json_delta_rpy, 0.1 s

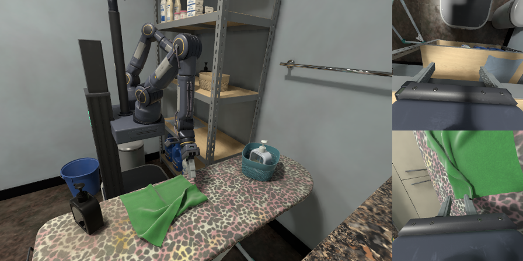R 91 -603 721, -18 -63 -75, 19 73 -66, 31. L 374 -48 892, 0 0 -100, 0 100 0, 110. Camera -237 -1126 1197, 50 77 -41, 85 -53 4

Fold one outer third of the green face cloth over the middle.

{"right": {"position": {"x": -6.6, "y": -5.1, "z": 2.3}, "rotation": {"roll": 1.4, "pitch": -0.6, "yaw": 2.9}}}
